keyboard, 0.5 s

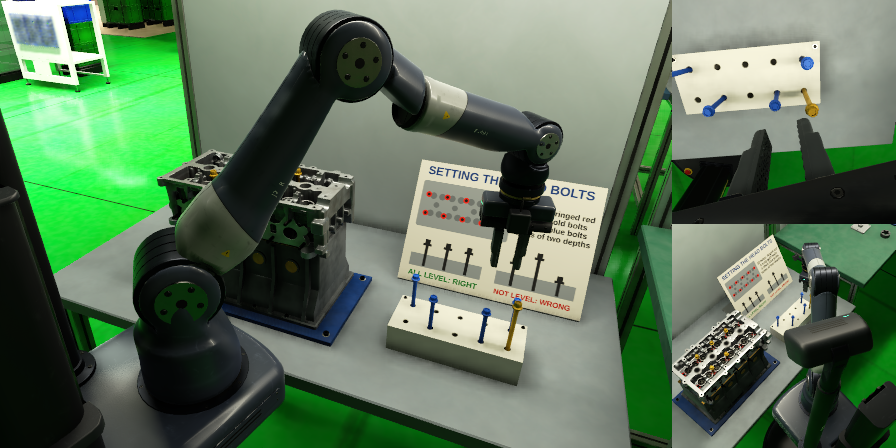R 303 472 733, 0 100 0, 98 0 -19, 27. Base. Camera 718, 1 48 88, 100 -1 0

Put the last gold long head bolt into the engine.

> d26 f33 s19
